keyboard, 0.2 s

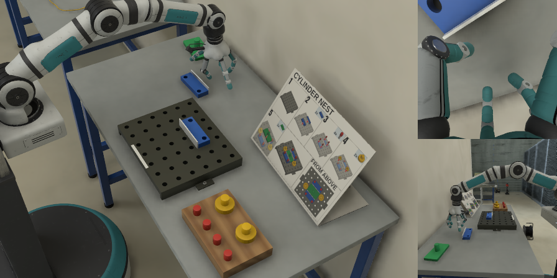R 32 1307 1655, 8 99 6, 77 -10 64, 68, tips 0 -42 147, 113 -37 129, 24 34 147, -25 34 147, -113 -37 129. Base. Camera 1372, 0 71 70, 100 0 0

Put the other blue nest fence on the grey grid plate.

> a28 r2 s6 i1 e2 l2
